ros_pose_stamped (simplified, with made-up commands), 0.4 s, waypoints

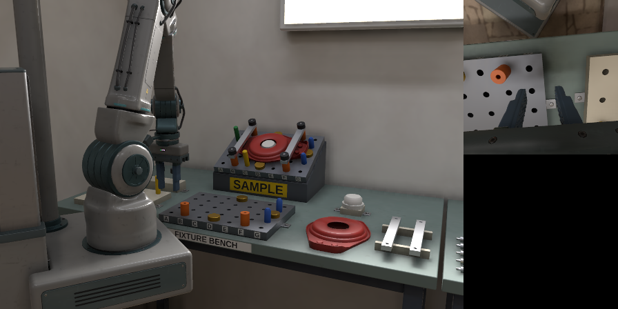R 255 268 93, 0 0 -100, -62 79 0, 38. Base. Camera -140 -925 455, 44 87 -22, 90 -45 0
pose: {position: {x: 0.2553, y: 0.2679, z: 0.0926}, orientation: {x: -0.325, y: 0.946, z: 0.000, w: 0.001}}
gripper: {position: 0.0383}
base: {forward: 0.0000, left: 0.0000, turn_left: 0.000}

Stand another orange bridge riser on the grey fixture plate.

pose: {position: {x: 0.2018, y: 0.4140, z: 0.0891}, orientation: {x: -0.326, y: 0.945, z: 0.001, w: -0.001}}
base: {forward: -0.0001, left: 0.0000, turn_left: 0.000}
